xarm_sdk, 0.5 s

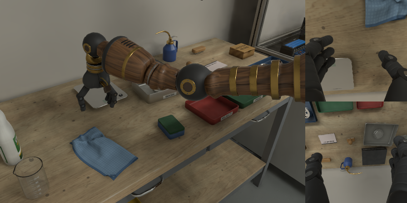R 669 21 1326, 0 0 -100, 0 100 0, 126, tips 0 -75 145, 23 74 147, 0 74 147, -23 74 147. L 719 520 988, 10 4 -99, 11 99 5, 83, tips 0 52 145, 23 -49 147, 0 -49 147, -23 -49 147. Camera -29 841 1522, 66 -51 -55, -61 -79 1
right.set_servo_cartesian([669.4, 21.3, 1326.1, -180.0, 0.0, 180.0])
right.set_gripper_position(850)
right.move_thumb(0.0, -75.3, 145.1)
right.move_index(23.0, 73.6, 146.7)
right.move_middle(0.0, 73.6, 146.7)
right.move_ring(-23.0, 73.6, 146.7)
left.set_servo_cartesian([718.6, 519.9, 987.8, 176.9, 5.4, 173.5])
left.set_gripper_position(561)
left.move_thumb(0.0, 52.2, 145.4)
left.move_index(23.0, -49.1, 146.7)
left.move_middle(0.0, -48.7, 146.7)
left.move_ring(-23.0, -49.0, 146.6)

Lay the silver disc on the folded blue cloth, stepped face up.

right.set_servo_cartesian([669.4, 21.3, 1326.2, -180.0, 0.0, 179.9])
left.set_servo_cartesian([734.3, 413.0, 995.5, 177.7, 3.5, 171.9])
left.set_gripper_position(573)
left.move_thumb(0.0, 52.3, 144.5)
left.move_index(23.0, -51.0, 146.7)
left.move_middle(0.0, -50.6, 146.6)
left.move_ring(-23.0, -50.9, 146.6)
